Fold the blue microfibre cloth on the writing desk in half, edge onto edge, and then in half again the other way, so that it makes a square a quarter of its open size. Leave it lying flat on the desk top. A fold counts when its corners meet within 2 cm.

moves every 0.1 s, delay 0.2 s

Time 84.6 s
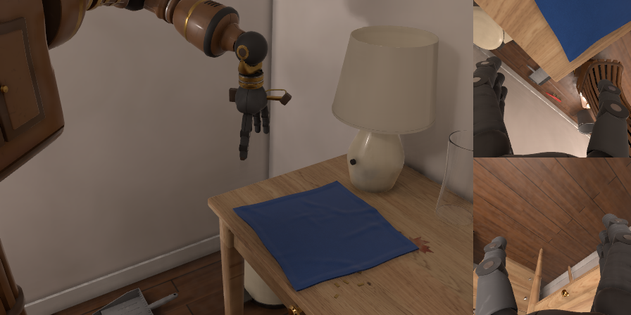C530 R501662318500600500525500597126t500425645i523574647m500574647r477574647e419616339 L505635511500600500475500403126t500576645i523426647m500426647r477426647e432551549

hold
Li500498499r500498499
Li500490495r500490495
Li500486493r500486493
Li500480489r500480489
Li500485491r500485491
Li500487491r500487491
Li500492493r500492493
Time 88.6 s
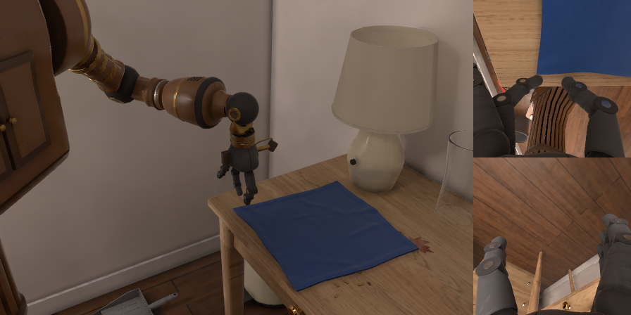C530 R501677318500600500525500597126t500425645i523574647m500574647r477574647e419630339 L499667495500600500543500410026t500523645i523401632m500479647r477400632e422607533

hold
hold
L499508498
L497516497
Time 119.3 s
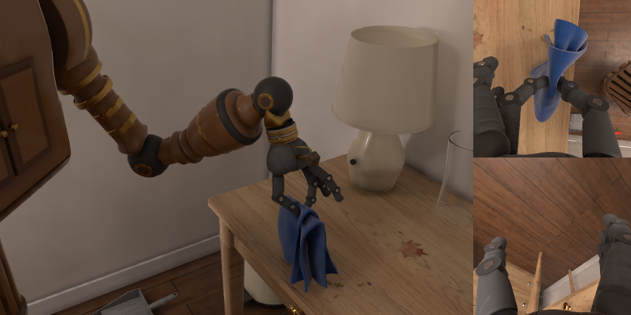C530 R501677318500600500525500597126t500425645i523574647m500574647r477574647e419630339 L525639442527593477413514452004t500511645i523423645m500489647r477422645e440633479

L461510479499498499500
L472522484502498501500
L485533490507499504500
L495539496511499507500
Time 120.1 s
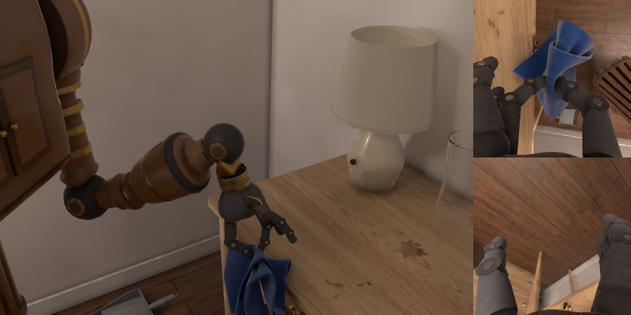C530 R501677318500600500525500597126t500425645i523574647m500574647r477574647e419630339 L506660431520598493414514450004t500511644i523423645m500489647r477422645e421639451

L539511522506499505500
L541507523501499505500
L541505523498500505500
L541503523497500504500
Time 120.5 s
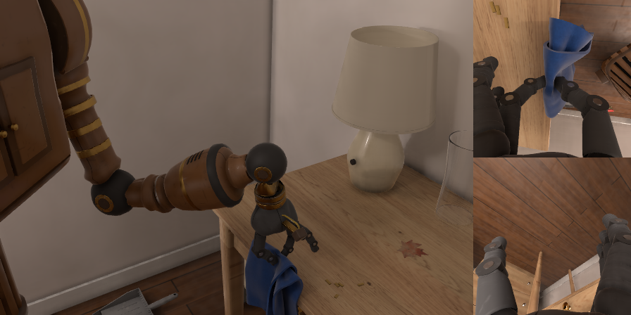C530 R501677318500600500525500597126t500425645i523574647m500574647r477574647e419630339 L522667440510599506414512451004t500511644i523423645m500489647r477422645e440635458

L541503523497500503500
L541503523498500502500
L540504522498500501500
L537503521498500501500
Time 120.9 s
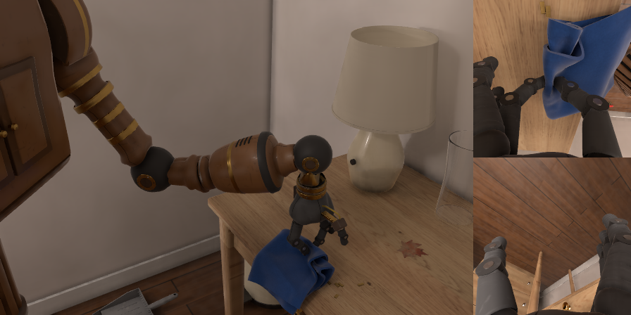C530 R501677318500600500525500597126t500425645i523574647m500574647r477574647e419630339 L540669450503600502413504451004t500511645i523423645m500489647r477422645e458625467

L533503519
L526502514500500500500
L517501509
L509500505
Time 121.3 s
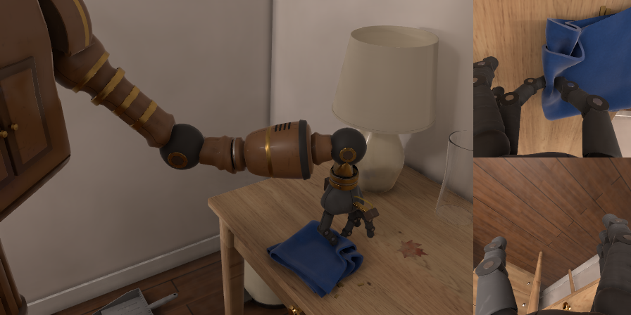C530 R501677318500600500525500597126t500425645i523574647m500574647r477574647e419630339 L556671459501600500413501451004t500511645i523423645m500490647r477422645e471614469

hold
hold
hold
hold
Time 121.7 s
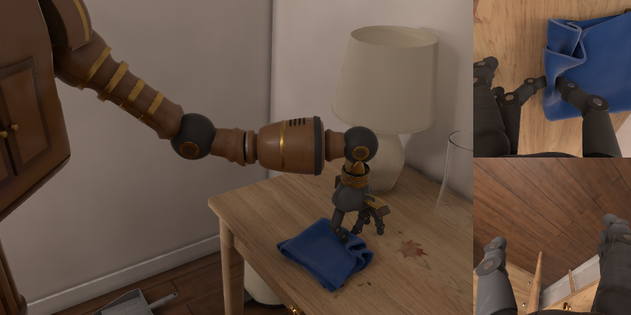C530 R501677318500600500525500597126t500425645i523574647m500574647r477574647e419630339 L559671461501600500413501451004t500511645i523423645m500490647r477422645e473612469

hold
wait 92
L497491500498500499500
L494481498497500498500
L490472497495500497500
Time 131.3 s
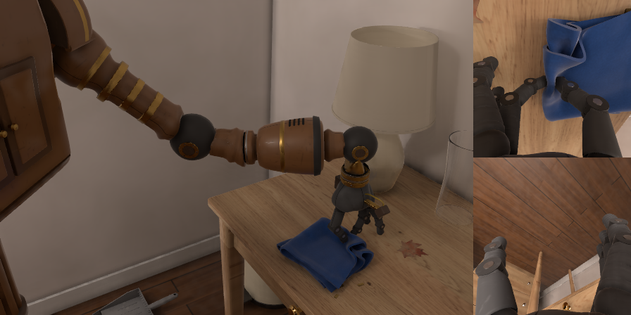C530 R501677318500600500525500597126t500425645i523574647m500574647r477574647e419630339 L559671461501600500413501451004t500511645i523423645m500490647r477422645e472613470

L486465494494500497500
L482463493493500496500
L479464491492500496500
L476467490492500496500
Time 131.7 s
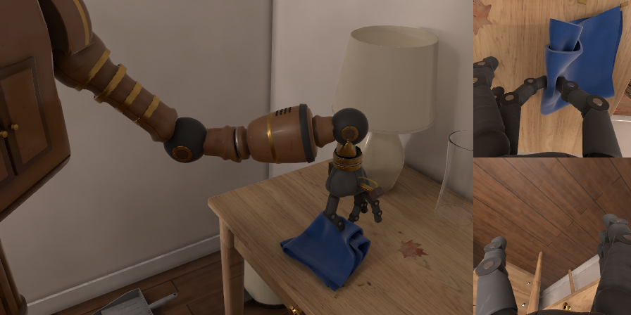C530 R501677318500600500525500597126t500425645i523574647m500574647r477574647e419630339 L555657459507599493413502451004t500511645i523423645m500490647r477422645e466618476

L475469489493500495500
L472472487492500495500
L469475485492500496500
L466484483492501497500
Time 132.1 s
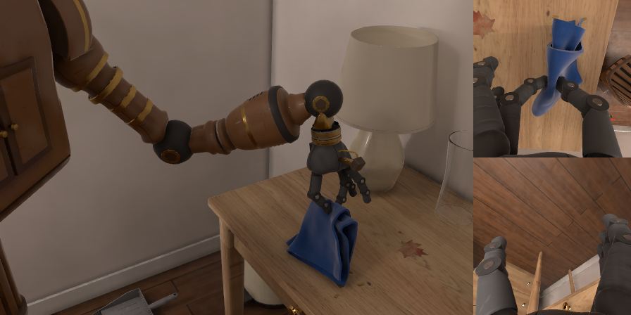C530 R501677318500600500525500597126t500425645i523574647m500574647r477574647e419630339 L544643454515597482413504450004t500511644i523423645m500490647r477422645e458622483

L464493482493501498500
L463498481493500498500
L463499480493500499500
L463500481494500499500
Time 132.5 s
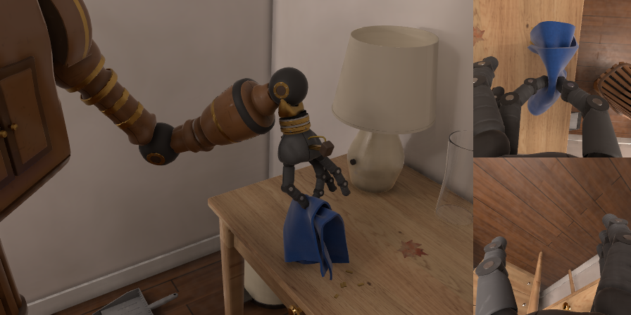C530 R501677318500600500525500597126t500425645i523574647m500574647r477574647e419630339 L530637446521594472413504450004t500511644i523423645m500490647r477422645e447628488

L464500481495501499500
L467500482496501500500
L472500485
L479500489498500501500
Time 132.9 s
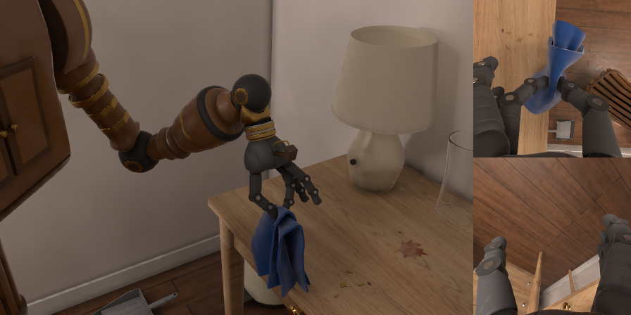C530 R501677318500600500525500597126t500425645i523574647m500574647r477574647e419630339 L514637437523591465413502450004t500511644i523423645m500490647r477422645e435633487

L486500492
L493500496
hold
hold
